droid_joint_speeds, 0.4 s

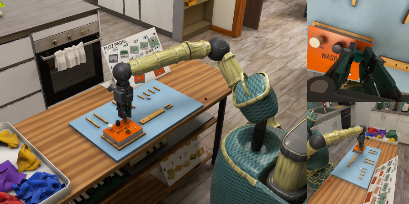R joints 132 6 73 87 -47 -84 70, 639 204 109, 0 0 -100, 4 -100 0, 18. Torso joints 281. Base. Camera -418 999 1080, 60 -56 -57, -68 -73 0

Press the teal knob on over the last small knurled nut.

[-0.04, 0.01, -0.01, 0.05, -0.05, 0.05, 0.03, 1.00, -0.001, 0.000, 0.000, 0.000]
